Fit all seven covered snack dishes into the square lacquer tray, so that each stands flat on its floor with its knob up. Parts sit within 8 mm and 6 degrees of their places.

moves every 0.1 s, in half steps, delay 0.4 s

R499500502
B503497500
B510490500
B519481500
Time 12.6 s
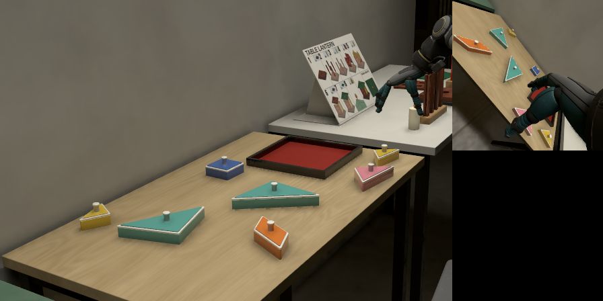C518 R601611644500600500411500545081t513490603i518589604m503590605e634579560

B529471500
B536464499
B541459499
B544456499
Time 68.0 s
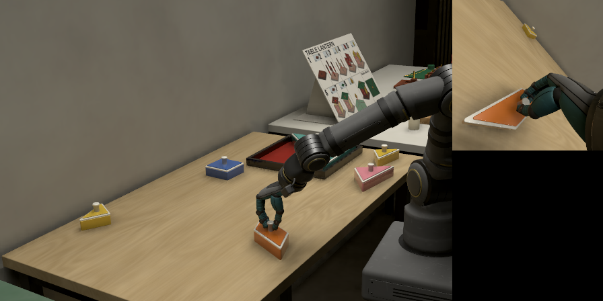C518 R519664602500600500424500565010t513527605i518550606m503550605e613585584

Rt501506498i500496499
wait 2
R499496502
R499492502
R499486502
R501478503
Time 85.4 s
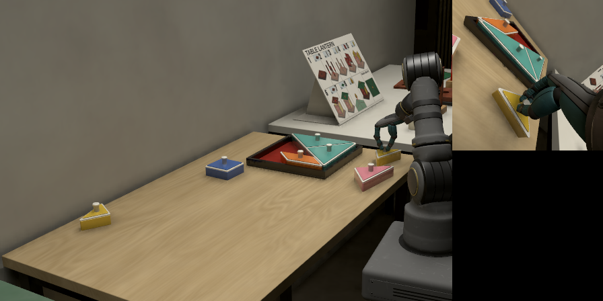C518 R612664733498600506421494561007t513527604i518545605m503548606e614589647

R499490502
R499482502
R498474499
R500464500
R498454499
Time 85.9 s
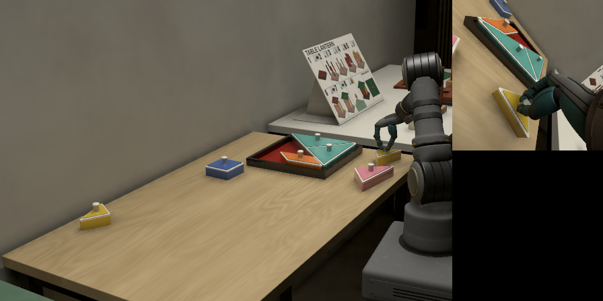C518 R612663733498600506421494561006t513527604i518545605m503548606e614589647

R493446501500504500500t500507498i499496498m501495498
R484444501500508500500t500509498
R467456503500516500500t500509497i499495498
R453468505500522500500
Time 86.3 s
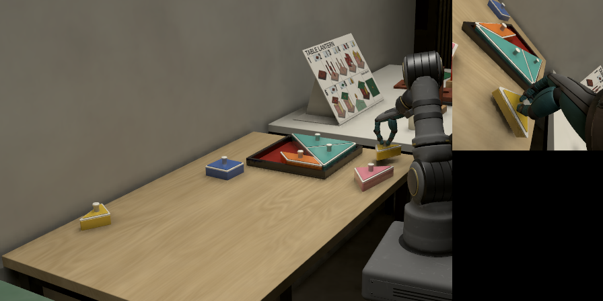C518 R612657733498600506421494561006t513527604i518545605m503548606e614588646

R444482505501528498500
R442490504503532499500i500496498
R442494504503532499500
R443496506500532500500
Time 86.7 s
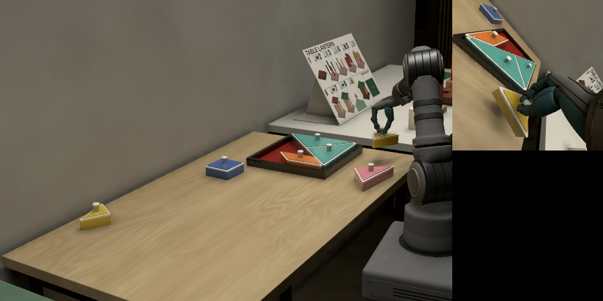C518 R608649734498600507426494567006t513528604i517545605m504548606e612586641

R443496506500532500500
R443496506501532498500
R443496506503532499500
R441496505503532499500
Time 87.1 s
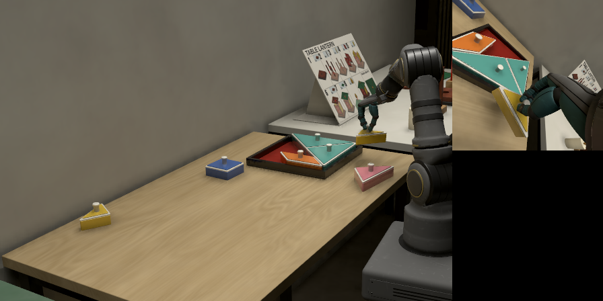C518 R597648734500600507441494581006t513528604i518545604m504548606e609584636

R439494505502532501500
R439494505500532500500
R440494507501532498500t499508498i500496499m500494497
R440494507501532498500
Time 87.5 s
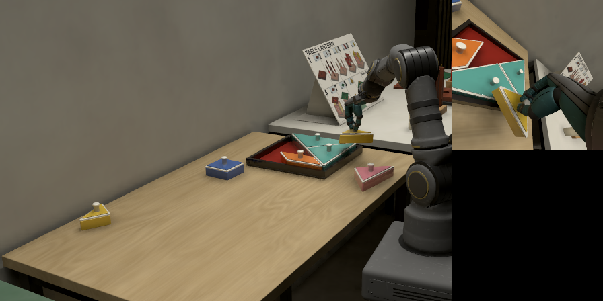C518 R587647736502600508459494591006t513528604i518545604m504548606e605583633

R440494507503532499500
R441494505502534501500
R441496505503534499500
R443496506503532499500
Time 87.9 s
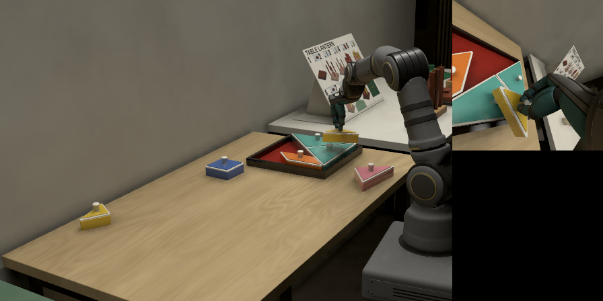C518 R576646737504600508478494597006t513528604i518544605m503548606e598585633

R443496506501532498500
R443494506500532500500
R443496506502532501500
R445496506503530499500
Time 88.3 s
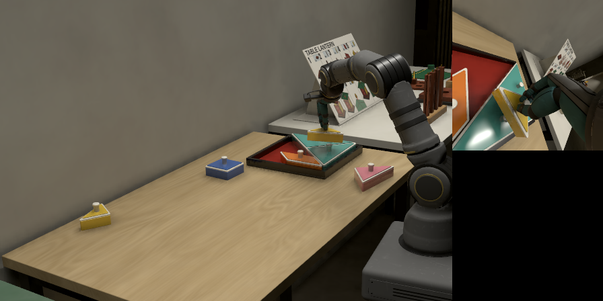C518 R565646738506600508498492600006t513528604i518544605m503547606e588589633

R451500504503528499500
R455502504501524498500
R467512503500520500500
R477522501500514500500
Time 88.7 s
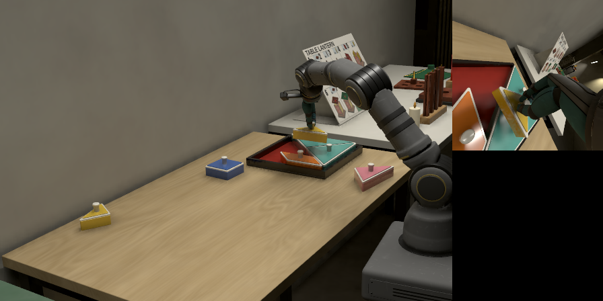C518 R555645739508599507518492598006t513528604i518544605m503547606e577596636

R488528501
R494528499t499509497i499498499
R500522500
R500514500
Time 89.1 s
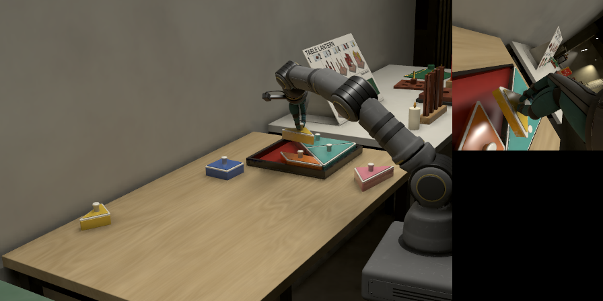C518 R549647739509599506531491595005t513528604i518544605m503547606e572603639

hold
hold
hold
hold
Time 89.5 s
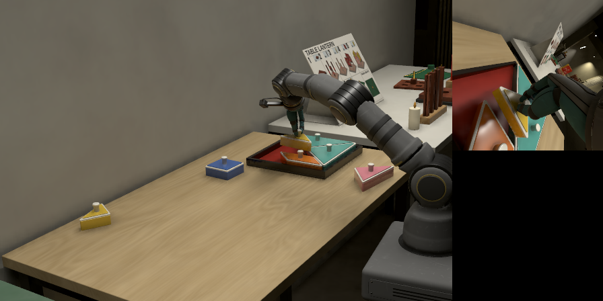C518 R548651739509599506532491594006t513528604i517545605m503548606e570604639

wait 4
R500500500498500499500
R499502502497500496500
R497508501497498494500
R497512501495496493500
R497516501
R499518502497498496500
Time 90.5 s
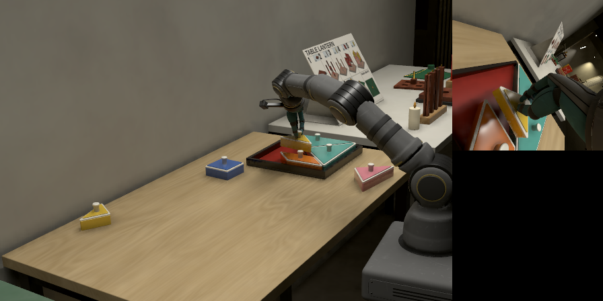C518 R548652739510599505532492594006t513528604i517545605m503548606e570604639

R500520500
R501520498
R502520496
R504518497t498508497
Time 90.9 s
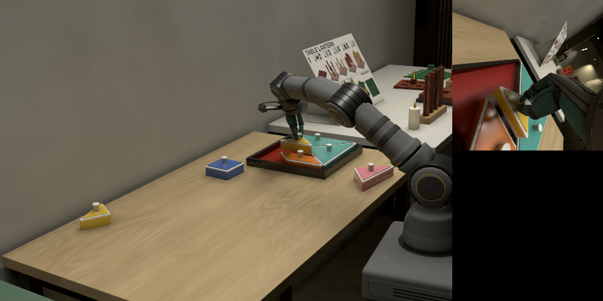C518 R547654739513599503530493595006t513528604i517545605m503548606e570606641

R504518497
R504516497
R502512496
R502508496
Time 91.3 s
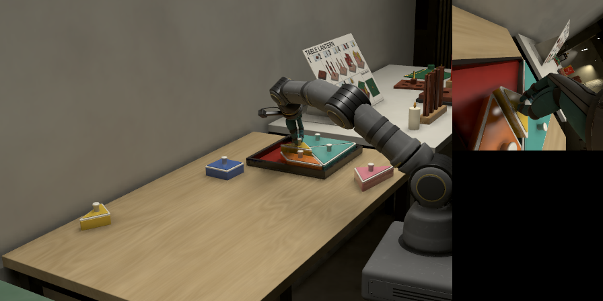C518 R548658739514599503530493595006t513528604i517545605m503548606e569606640

hold
hold
hold
Rm501493496
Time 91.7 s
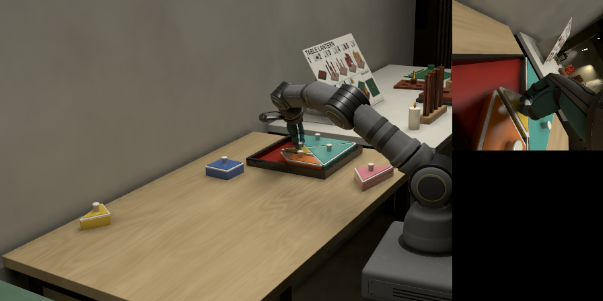C518 R548661738514599503530493595006t512528603i517544605m503548606e568607640

hold
hold
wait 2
R500500500
R500504500501502498500
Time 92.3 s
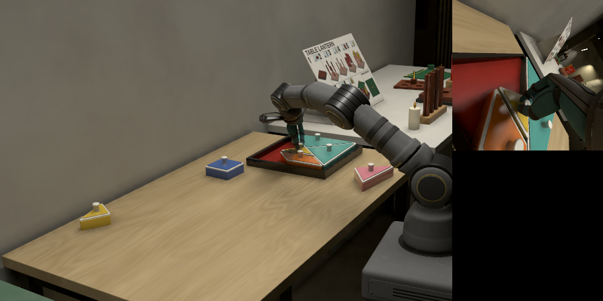C518 R548661738514599503530493595006t512528604i517544605m504548605e568606639

R498506499
R498504499500504496500
R498502499
hold
R500500500500500500500
hold
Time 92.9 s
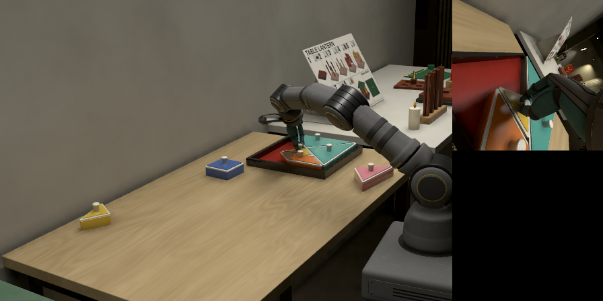C518 R548662738515599503531492595006t512528603i517544604m504548605e568607640

hold
Rt500504499i500499500m500496499
Rt500501500i500499500m500499500
Rt500499500i500501500m500501500
Rt500498500i500502500m500502500
Rt500498500i500503500
Rt500497500i500503500m500503499
R502500501t500491500i500512500m500510499
Ri500513501m500511500
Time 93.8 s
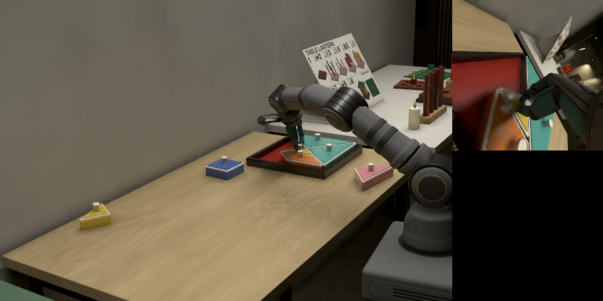C518 R548662738516599503532492595008t512527604i517545605m503549606e567608640

Ri500511500
R500500500i500506500
Rt501499501m500501500
hold
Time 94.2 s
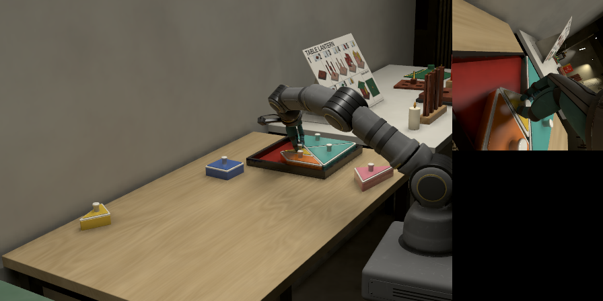C518 R548662738516599503532492595020t512521604i517552605m503556605e567608640

hold
hold
R500492500
R502482501
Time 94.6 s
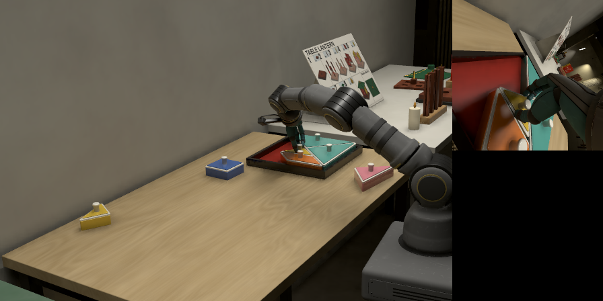C518 R548662738516599503532492595032t513517605i517561605m503561605e567608640

R502466501
R504450497
R517440484
R535442466501500503500
R554458447
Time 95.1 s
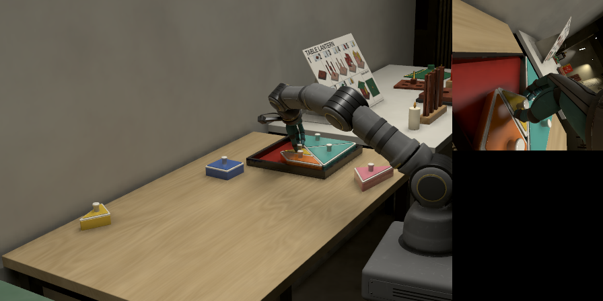C518 R548660738516599503532492594032t513517605i517561605m503561605e568607640

R568480434500500504500
R575494429500500504500
R579500426500500504500
R577500425500500504500
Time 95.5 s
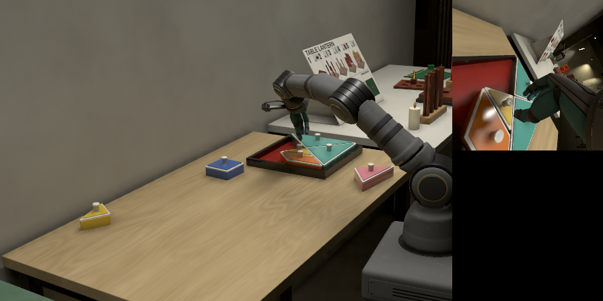C518 R553650733514599504532492594032t513517605i517561605m503561605e572599633

R577500425500500504500e588450439
R571500433e593458451
R563504443498500504500e577472456
R561506448e539488446
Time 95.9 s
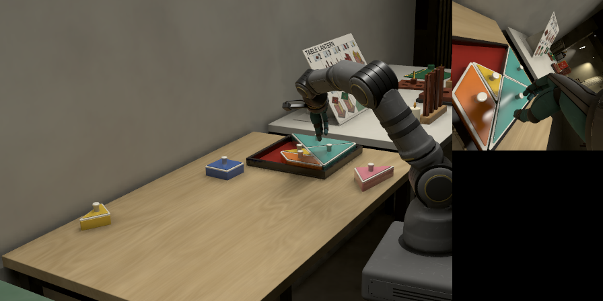C518 R567649720511599505532492595032t513517605i517561605m503561605e584587620

R564502441e507504420
R569498432498500504500
R570502430500500504500
R563514440500500504500
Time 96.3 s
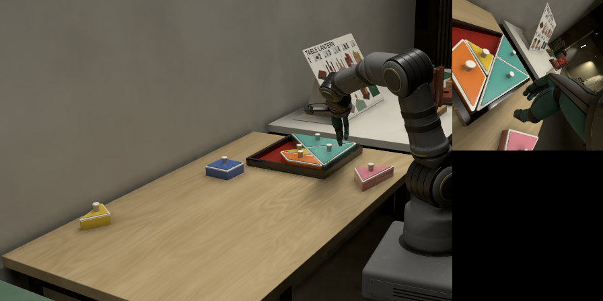C518 R579650708508600505531493595032t513517605i517561605m503561605e598581611

R540532462
R518544482
R503540495
R500528500
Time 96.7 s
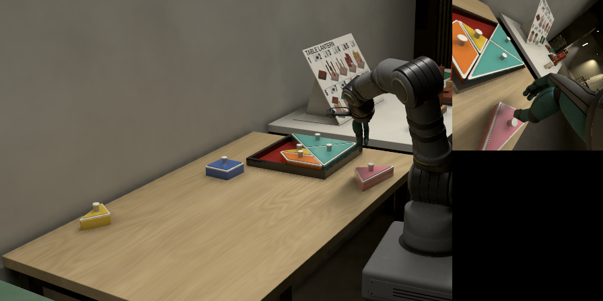C518 R591651696506600505531493595032t513517605i517561605m503561605e597584594

R500514500
R499506502
hold
hold
